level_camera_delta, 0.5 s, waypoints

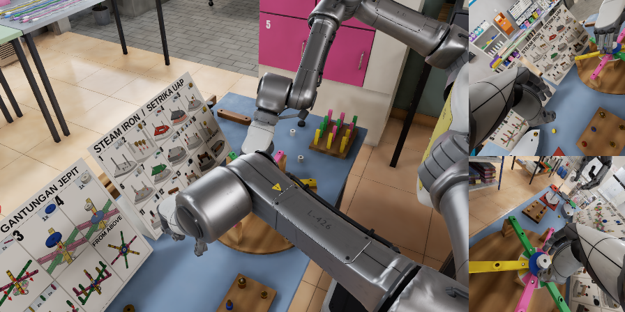R 51 684 702, 0 100 1, -48 1 -88, 44, tips 14 20 134, 25 81 135, 6 81 135, -11 43 71. L -90 560 410, 0 100 0, 61 0 -79, 32, tips 15 -27 134, 25 -75 135, 7 -75 135, -11 -44 71. Base. Camera 804, -1 66 76, 100 2 0

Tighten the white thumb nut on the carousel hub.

R501499502500416499501t500499500r500500499 L499500502500500500499t500501500i500501500m500500500r500500500 B500500500
